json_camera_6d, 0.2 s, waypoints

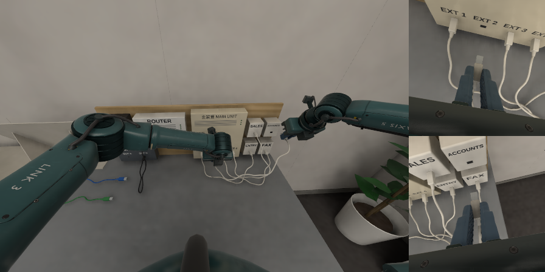R 330 1 551, -2 36 93, 100 -3 3, 12. L 46 104 611, -3 38 93, 100 -3 4, 12. Base. Camera 1336, 0 -80 -60
{"right": {"position": [0.330, 0.001, 0.551], "rotation": [-0.038, -0.934, 0.356, 0.999, -0.029, 0.031], "gripper": 0.012}, "left": {"position": [0.046, 0.104, 0.611], "rotation": [-0.043, -0.926, 0.375, 0.999, -0.030, 0.040], "gripper": 0.012}, "base": [0.000, 0.000, 0.000]}

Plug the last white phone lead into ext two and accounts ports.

{"right": {"position": [0.329, 0.008, 0.572], "rotation": [-0.038, -0.934, 0.356, 0.999, -0.029, 0.031], "gripper": 0.000}, "left": {"position": [0.044, 0.112, 0.632], "rotation": [-0.043, -0.926, 0.375, 0.999, -0.030, 0.040], "gripper": 0.000}, "base": [0.000, 0.000, 0.000]}
